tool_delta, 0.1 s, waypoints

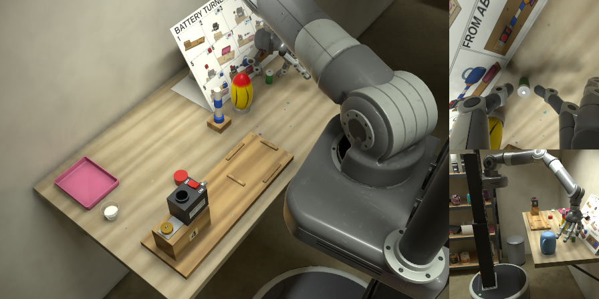R 122 1006 1184, 0 100 0, 99 0 -12, 41, tips 0 -33 175, 30 122 159, 0 31 178, -30 125 157. Base. Camera 1056, -2 77 64, 100 3 0

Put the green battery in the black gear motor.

R500501505500500500481t500510500i500503498m500490500r500500500 B500500500
